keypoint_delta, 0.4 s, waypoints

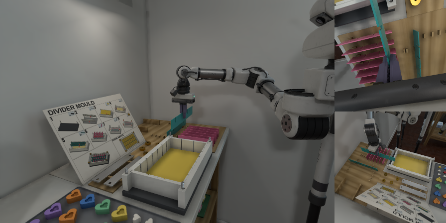R 77 253 922, -1 100 0, -91 -1 42, 2. Base. Camera 397, -1 24 97, 100 3 0

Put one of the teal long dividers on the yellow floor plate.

R487501334496500499504500495
